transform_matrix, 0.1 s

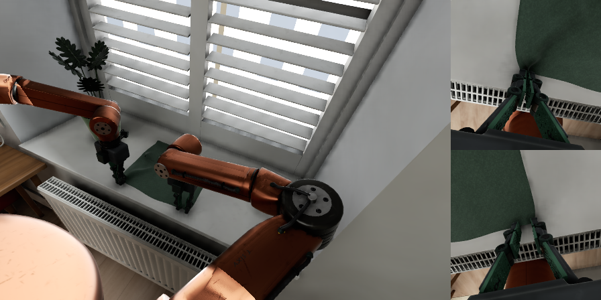R 630 -96 27, -4 0 -100, 4 -100 -1, 22. L 626 184 21, -3 0 -100, -5 -100 0, 2. Camera 248 -325 693, 73 21 -65, 38 -92 13
right matrix: 0.998 0.043 -0.040 0.630 0.043 -0.999 0.003 -0.096 -0.040 -0.005 -0.999 0.027; gripper: 0.022
left matrix: 0.998 -0.054 -0.034 0.626 -0.054 -0.999 -0.001 0.184 -0.034 0.003 -0.999 0.021; gripper: 0.002

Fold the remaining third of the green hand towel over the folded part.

right matrix: 0.998 0.043 -0.041 0.631 0.043 -0.999 0.002 -0.097 -0.041 -0.004 -0.999 0.024
left matrix: 0.998 -0.055 -0.037 0.626 -0.055 -0.999 0.000 0.185 -0.037 0.002 -0.999 0.018; gripper: 0.004
